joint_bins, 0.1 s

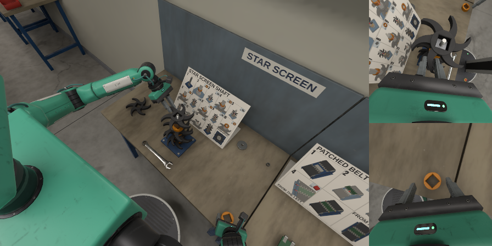R joints -45 57 -2 127 -156 41 27, 328 -380 66, 49 13 -86, 25 -97 -1, 80. L joints 42 35 -44 102 -101 81 -43, 570 103 251, 0 -60 -80, -100 0 0, 20. Torso joints 778. Base. Camera 147 -255 956, 46 30 -83, 57 -82 2

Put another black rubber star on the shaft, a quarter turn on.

128 128 128 128 128 128 128 185 128 128 128 128 128 128 128 0 128 128 128 128
